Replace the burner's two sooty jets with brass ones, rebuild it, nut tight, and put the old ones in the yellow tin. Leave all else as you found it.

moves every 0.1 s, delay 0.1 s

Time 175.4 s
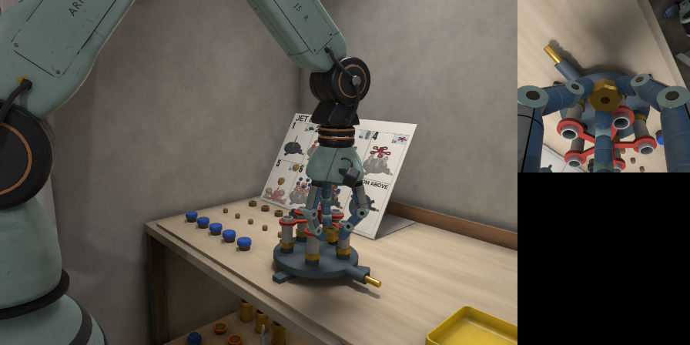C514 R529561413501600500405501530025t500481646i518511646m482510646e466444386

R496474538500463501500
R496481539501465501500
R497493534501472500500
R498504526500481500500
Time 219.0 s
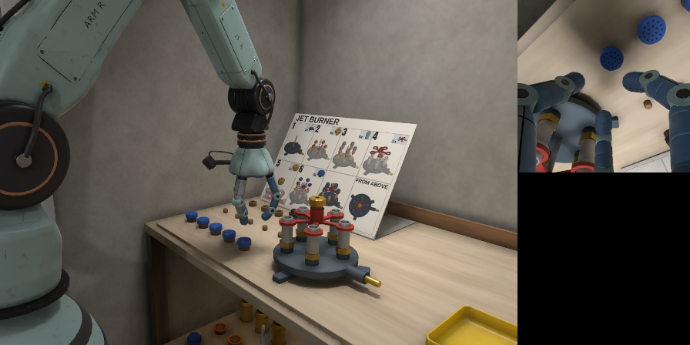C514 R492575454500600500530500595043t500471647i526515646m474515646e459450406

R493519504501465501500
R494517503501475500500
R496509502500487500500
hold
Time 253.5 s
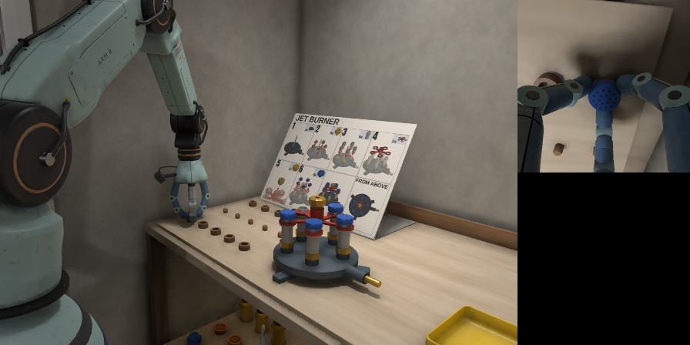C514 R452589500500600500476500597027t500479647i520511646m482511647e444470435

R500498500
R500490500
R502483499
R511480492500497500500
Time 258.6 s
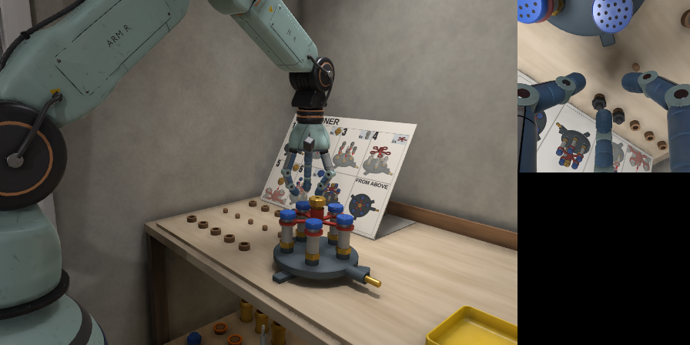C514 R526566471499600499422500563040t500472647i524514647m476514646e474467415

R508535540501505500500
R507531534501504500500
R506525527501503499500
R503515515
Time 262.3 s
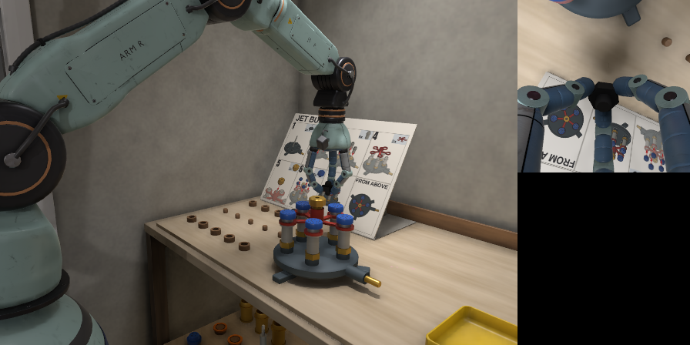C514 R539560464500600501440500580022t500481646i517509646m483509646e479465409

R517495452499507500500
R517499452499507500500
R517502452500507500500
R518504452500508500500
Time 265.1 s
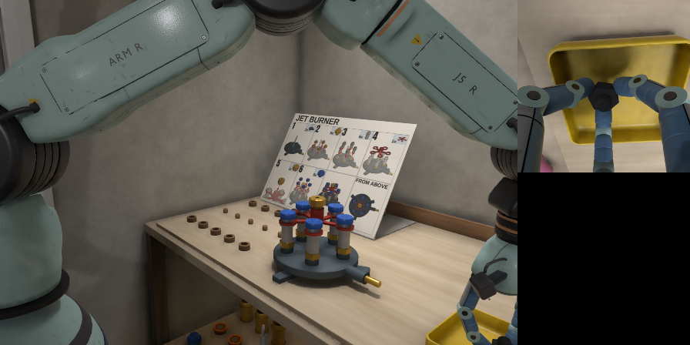C514 R577587360500600500490500600022t500481646i517509646m483509646e504478365

hold
hold
Rt500508496i490494495m511495495
R500499500t500503499i497498499m504498499
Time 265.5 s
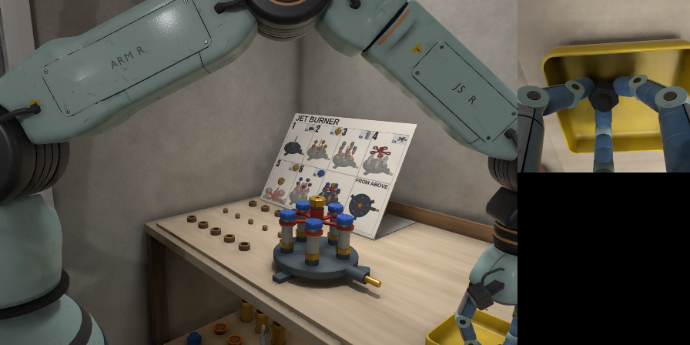C514 R576589360500600500490500600022t500481646i517509646m483510646e504478365

R500498500t500499500i501501500m499500500
R500496500t500497500i503502500m497501500
R501490500t500496500i503502500m496502500
R500484502
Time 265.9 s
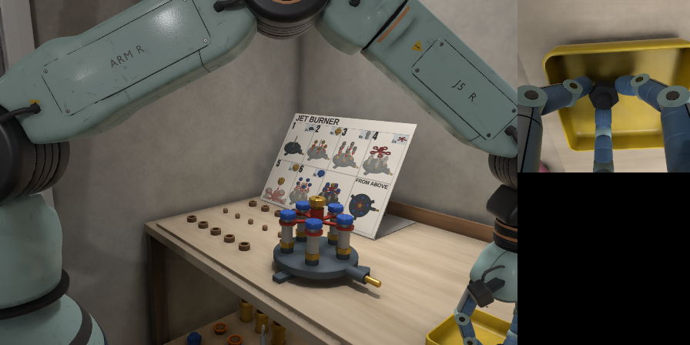C514 R577586360500600500490500600029t500478646i520511646m480511647e504477365

R496478511t500498500i502501500
R491474522500499500500t500499500
R487473532500498500500t500499500i501501500
R485474539500497500500
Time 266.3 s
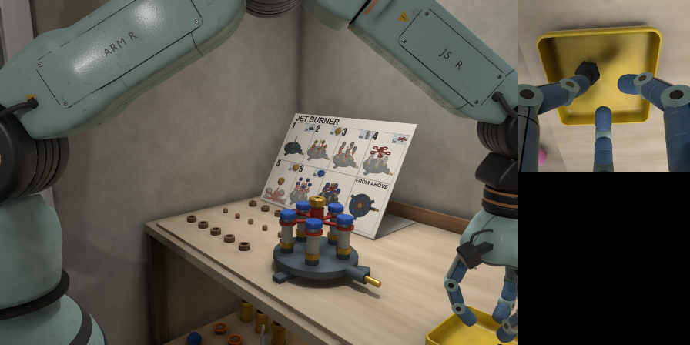C514 R573576369501600500489500599033t500476646i521512647m478512647e498469369

R484476542500497501500t500499500
R483479544500498501500t500499500i501501500m499501499
R482482546500498501500
R482484546500497500500t500499500m499501500
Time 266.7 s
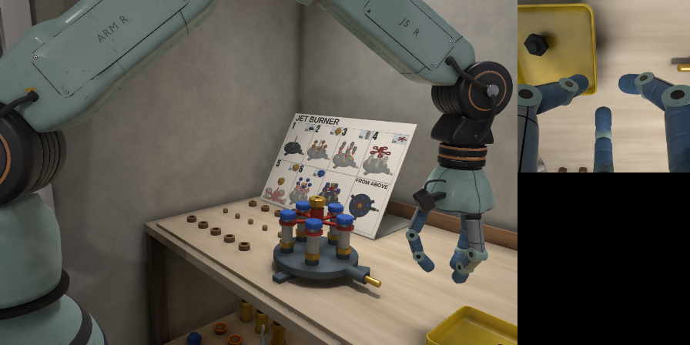C514 R565566388500600499485501599035t500474646i522513647m478512646e490461378

R482486546501497500500
R482488546501497501500t500499500i501500500
R482490547500497501500
R482491548500497500500t500499500m499501500
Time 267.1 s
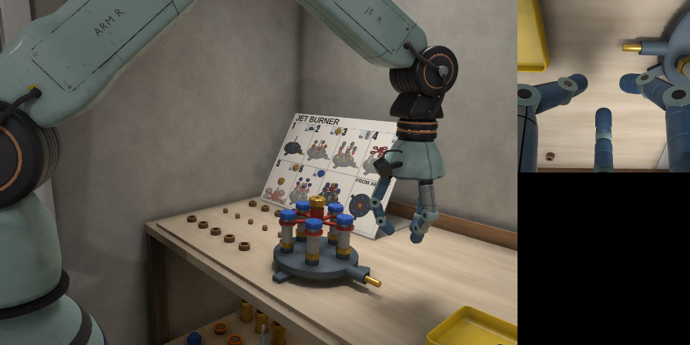C514 R557561408500600500480501598037t500473646i523513647m477513647e484457386

R481492548501497500500
R481494547
R482496548500498500500
R482497549500497500500
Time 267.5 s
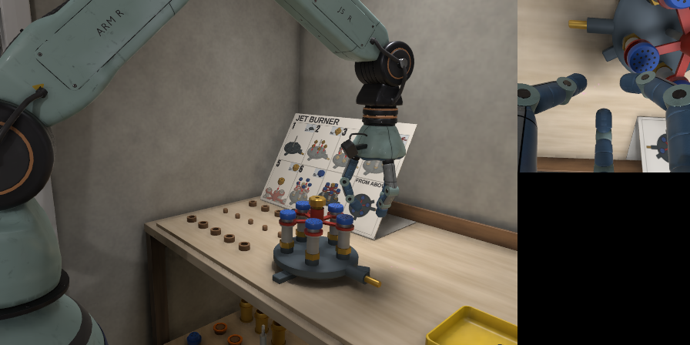C514 R549558429501600500477501597038t500473646i523513647m476514647e480457394

R481499549500497501500
R481500549501497501500
R482503548501497500500
R481505548500497500500
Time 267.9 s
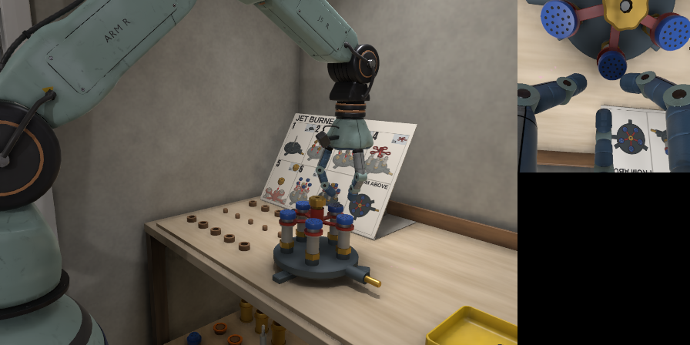C514 R540558451500600500473500596038t500473646i523513647m476514647e477460403

R481507548500497500500
R482509547501497500500
R482512546501497500500
R482515546501497500500
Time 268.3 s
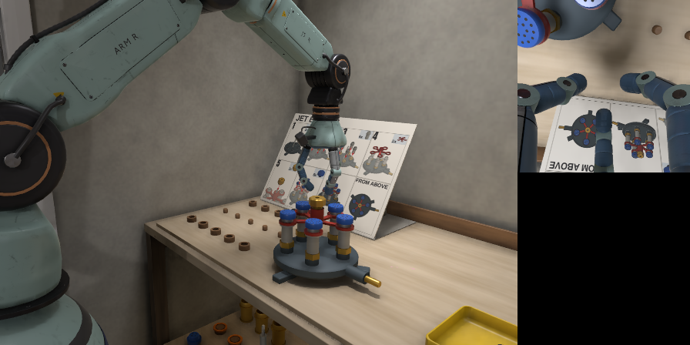C514 R532562472500600499468501595038t500473646i523513647m476514647e476467414

R483519546
R484522543500498500500
R484527540501497500500
R485530536501497500500
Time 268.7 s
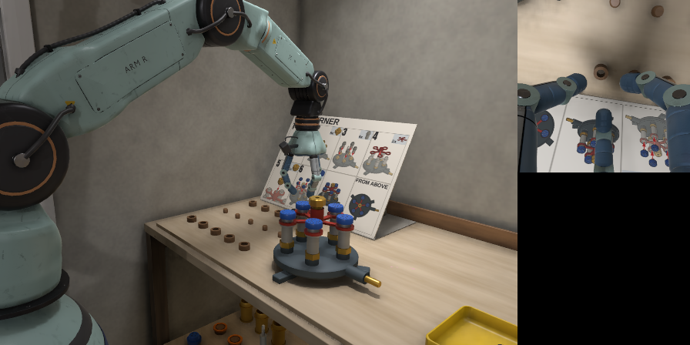C514 R524571491500600499465501594038t500473646i523513647m476514647e475480426

R489530529
R493524521
R496514510
hold
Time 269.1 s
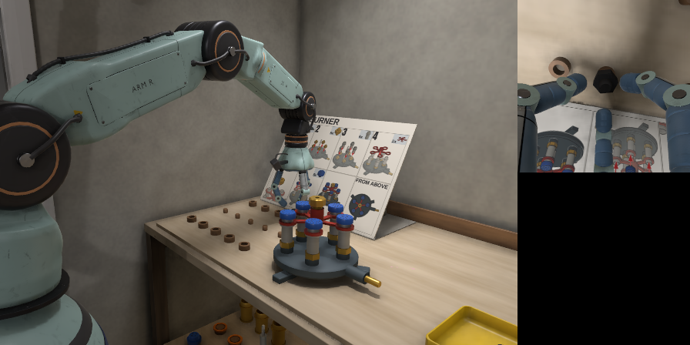C514 R520582500500600499463500593038t500473646i523513647m476514647e474492432

R500500500
hold
R500501500
R501507500
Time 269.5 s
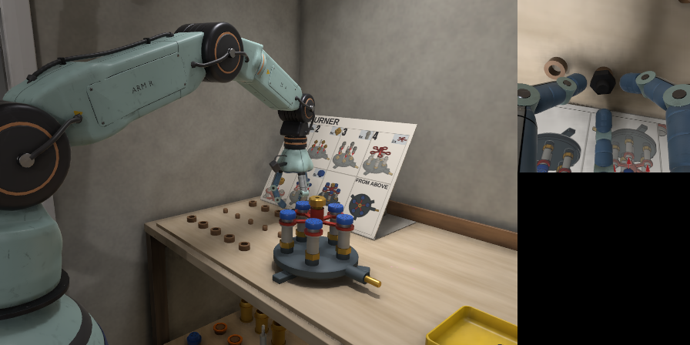C514 R520582500500600500463500593038t500473646i523513647m476514647e474491432

R501513500i499500500m501499500
R501516500500499500500t500504499i494497498m506497498
R500515500t500500501i499500500m501499500
R500509500t500504499i495497498m505497498
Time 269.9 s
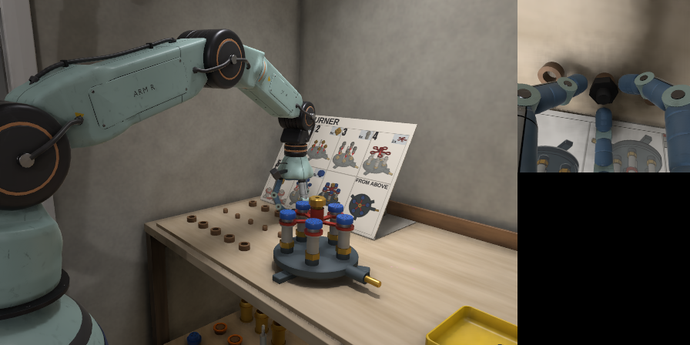C514 R521588500500600500463500593032t500475646i520512646m479512646e475495433

Rt500500501i502501501m499501501
hold
Rt500504500i498499501m502499501
Rt500506500m504498500
Rt500506500i496497500m504497500
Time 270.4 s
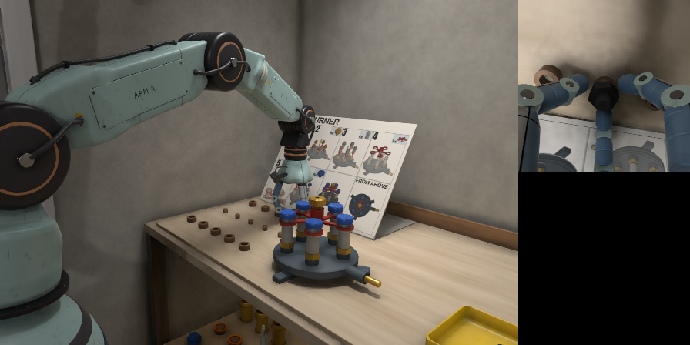C514 R521589500500600500463500593030t500477647i520512647m480512647e475495433

Rt500505500i496497500m504497500
Rt500502499i497498499m502499499
Rt500506497i492496496m507496496
Rt500510495i487493493m512493493
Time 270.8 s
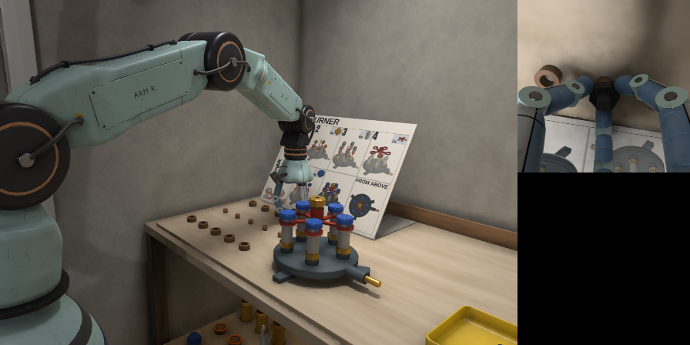C514 R521589500500600500463500593025t500480647i518510647m482511647e475495433

Rt500512495i486492493m514492493
Rt500511495i487492493
R500498500m513492494
R500490500m512492494
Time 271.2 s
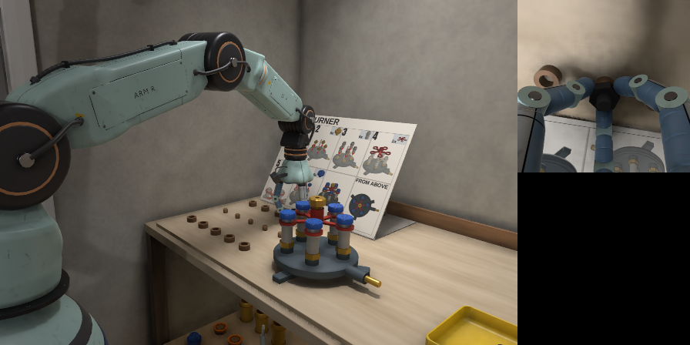C514 R521589500500600500463500593023t500481646i517510646m484510646e475495433

R501481499
R504474491
R508470482500499500500
R512468472500496500500
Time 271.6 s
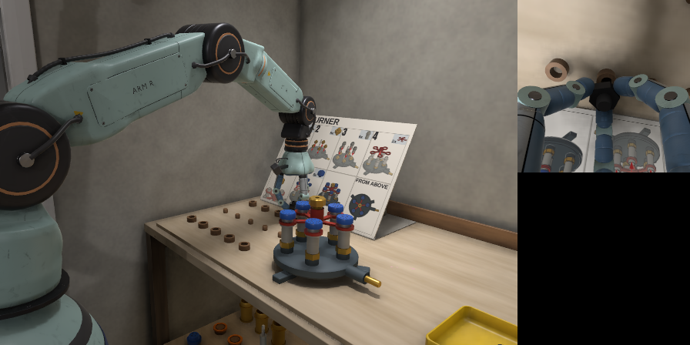C514 R522580498500600500462500593023t500481646i517510646m483510646e475487430

R516468464500495500500
R518473460500495500500
R519478457499495501500
R519482455499495501500
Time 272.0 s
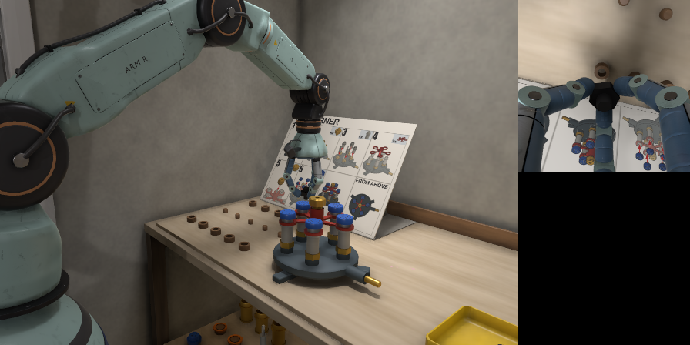C514 R529567482500600501456500590022t500481646i517510646m483510646e476473418

R520485455500494500500
R520487454500494500500
R520489453499495500500
R520492453499495500500
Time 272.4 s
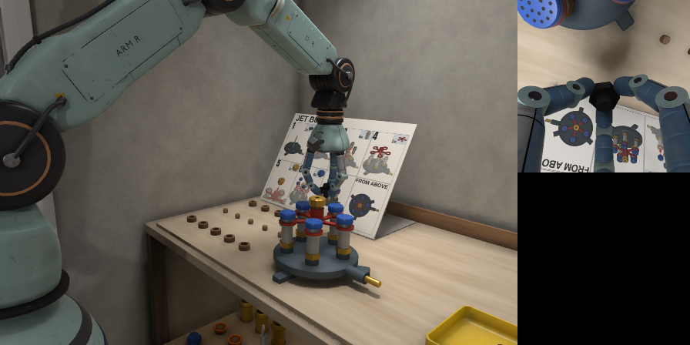C514 R538561461500600501448499585022t500481646i517510646m483510646e478464407

R521494453499495500500
R521496453499495500500
R521497452500494500500
R521499452500494500500
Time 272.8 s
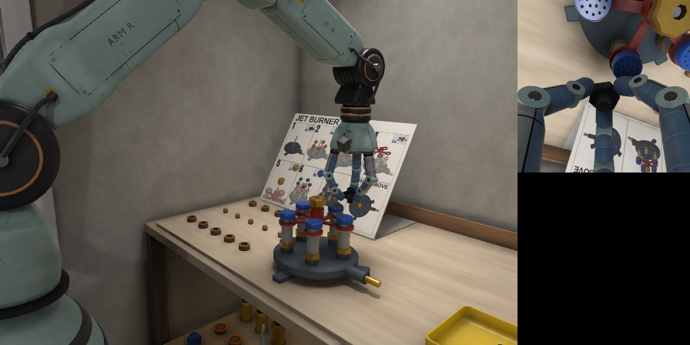C514 R547559441500600500441500581022t500481646i517510646m483510646e481460398

R520501452499495500500
R521503453499495500500
R521505452500495500500
R521507452500495500500
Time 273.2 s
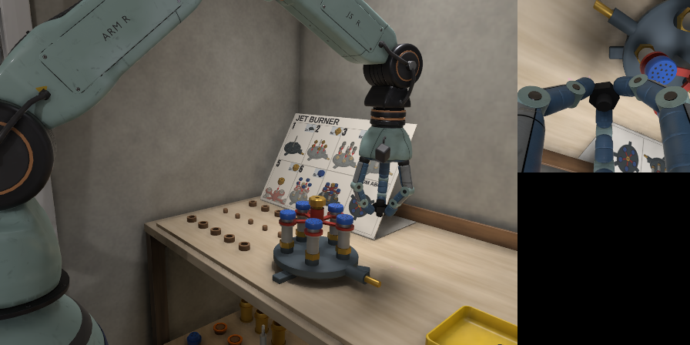C514 R557560420500600500435500576022t500481646i517510646m483510646e485460389

R520509453500494500500
R520511454499494500500
R520513455499495499500i486494493
R520517454500495499500
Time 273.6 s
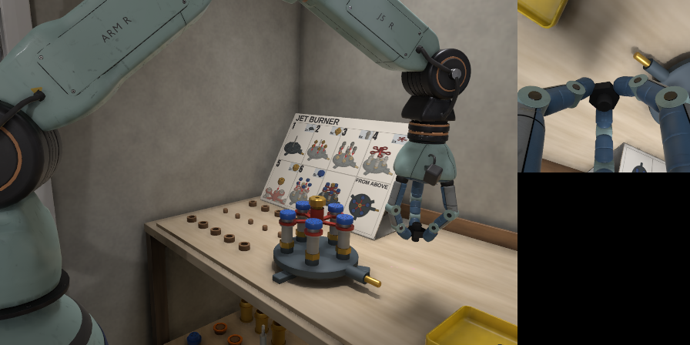C514 R566564399500600500429500570022t500481646i517510646m483510646e491463381

R519519456500495500500
R519523457500495500500
R517526461500495500500
R513525469499496499500
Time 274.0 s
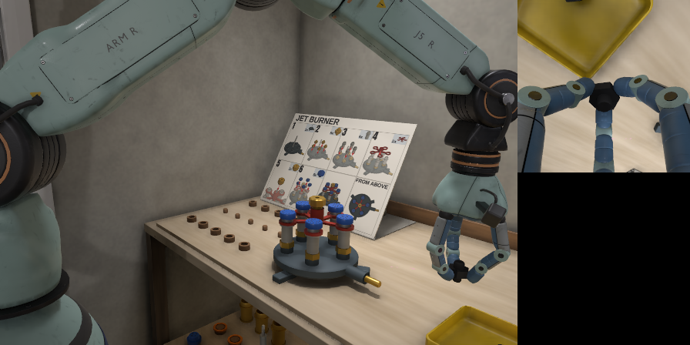C514 R574574380499600501423499564022t500481646i517510646m483510646e500472373

R509522478499498499500
R504512489
hold
R500500500
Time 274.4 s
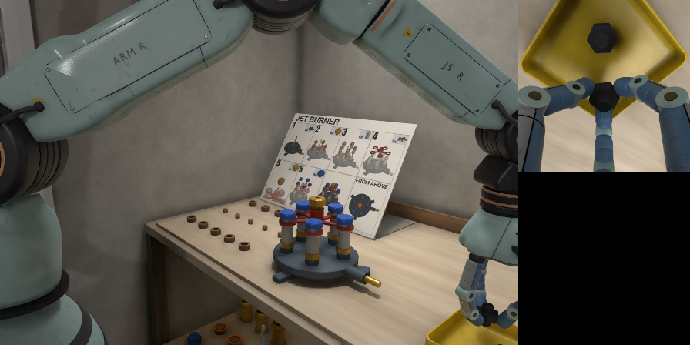C514 R578581372500600500422500562022t500481646i517510646m483510646e503476370

hold
R500501500
R500507500
R499515499
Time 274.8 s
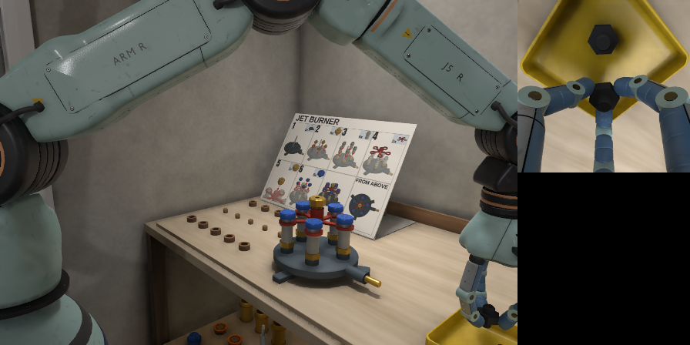C514 R578582372500600500422500562022t500481646i517510646m483510646e503477370

R499517499
R500515500
R500508501
hold
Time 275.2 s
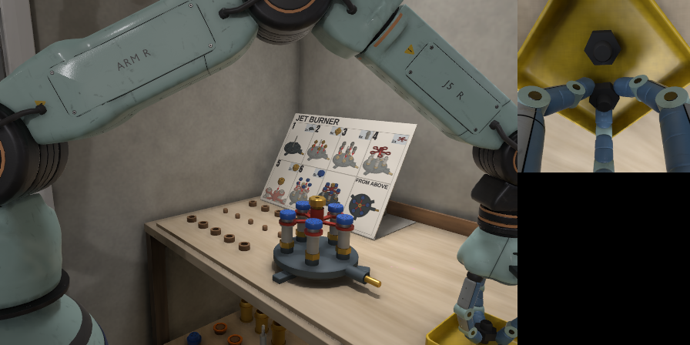C514 R578589372500600500422500562022t500481646i517510646m483510646e505480370

hold
hold
Rt500508497i490494495m510494495
R500499500t500503499i497498499m503498499
R500498500t500499500i501501500m499500500
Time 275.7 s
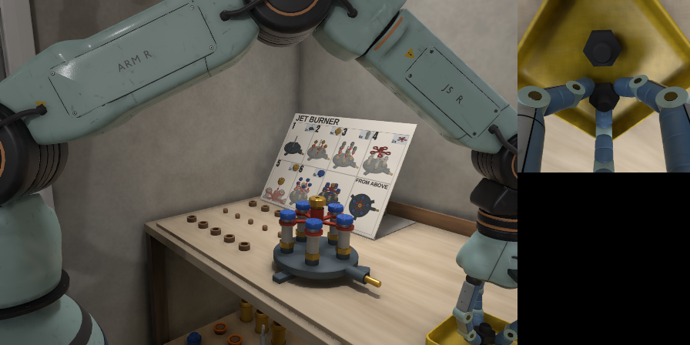C514 R578589372500600500422500562023t500481646i517510646m483510646e505479370

R500497500t500497500i502502500m497501500
R500491499t500496500i504502500m496502500
R499483499t500500499i500500499m501500500
R495473500t500494500i505503500m495503500
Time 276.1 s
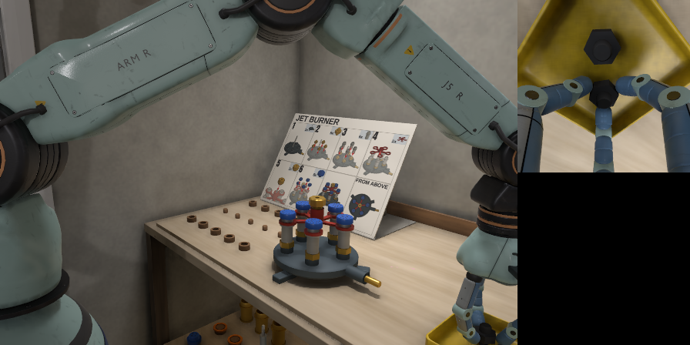C514 R578586372500600500422500562030t500478647i520512646m480512647e503477370

R490464500t500494500i505503500m495503500
R486455499t500482500i515508500m485509500
R484453499t500478500i519510500m481511500
R483461499t500483500
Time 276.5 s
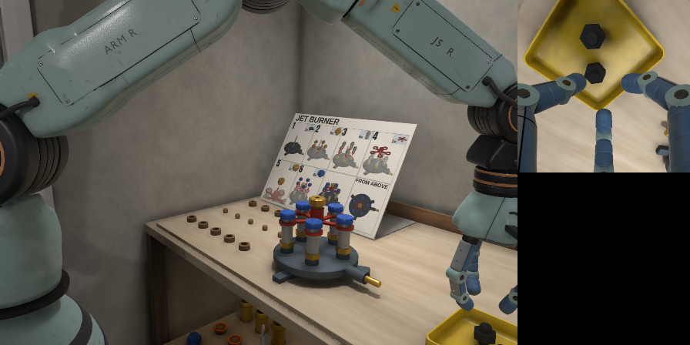C514 R573569371501600500422501562053t500465647i529517646m471517647e495464370

R485472499i509505500
R491485500
hold
hold
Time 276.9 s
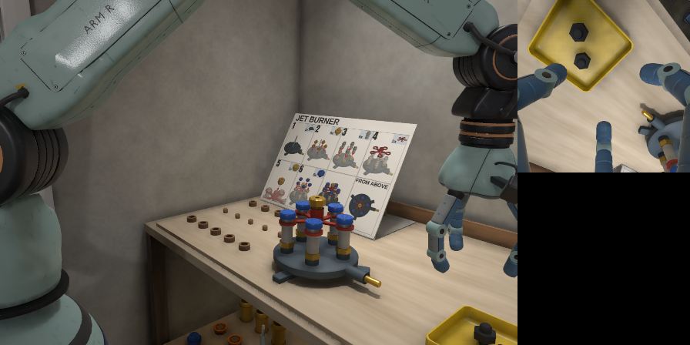C514 R568558371500600500422500562079t500452647i541523646m459524647e489459370

hold
R500500500
hold
hold
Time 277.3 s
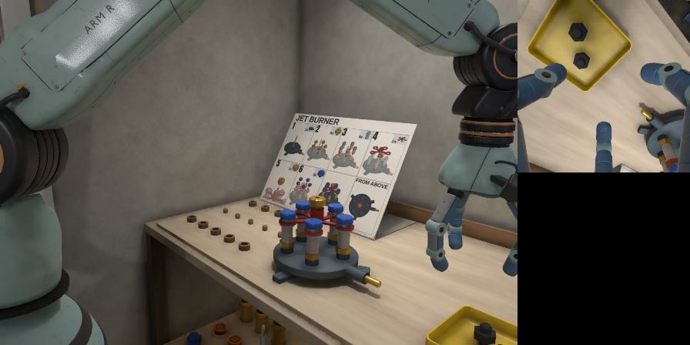C514 R568559371500600500422500562079t500452647i541524646m459524647e490459370

hold
hold
hold
hold
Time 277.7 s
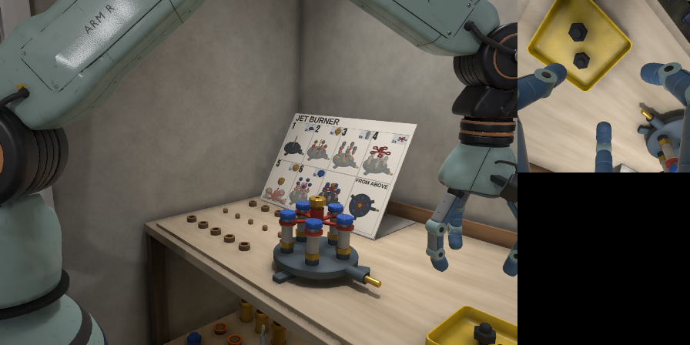C514 R568559371500600500422500562079t500452647i541524646m459524647e490459370

hold
hold
hold
hold
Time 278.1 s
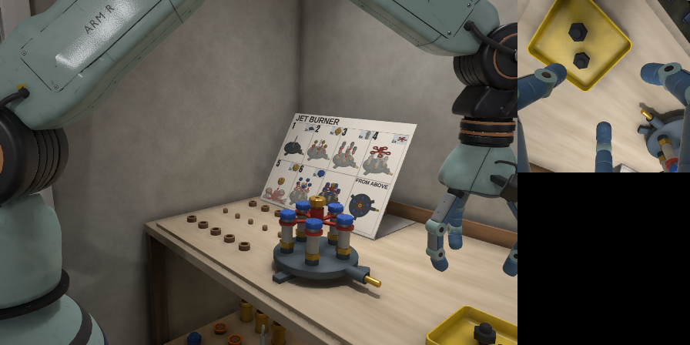C514 R568559371500600500422500562079t500452647i541524646m459524647e490459370

done
